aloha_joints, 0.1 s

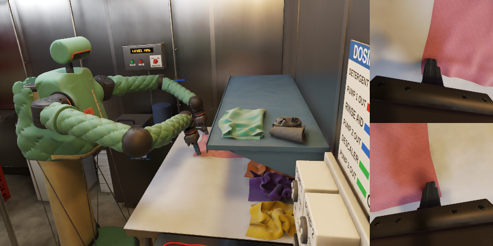R joints 84 19 -99 107 -115 81 -91, 698 113 915, 28 2 -96, 5 -100 0, 0. L joints 64 72 -77 121 65 -74 54, 678 408 915, 28 1 -96, 6 -100 0, 0. Torso joints 705. Base. Camera 1104 -1336 1646, -29 89 -34, 96 28 -8
[1.125, 1.261, -1.336, 2.103, 1.127, -1.297, 0.937, 0.00, 1.472, 0.335, -1.721, 1.875, -2.010, 1.408, -1.586, 0.00, 0.705, 0.000, 0.000, 0.000]

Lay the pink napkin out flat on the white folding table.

[1.107, 1.282, -1.340, 2.136, 1.120, -1.291, 0.953, 0.00, 1.464, 0.339, -1.729, 1.908, -2.016, 1.417, -1.557, 0.00, 0.703, 0.000, 0.000, 0.000]
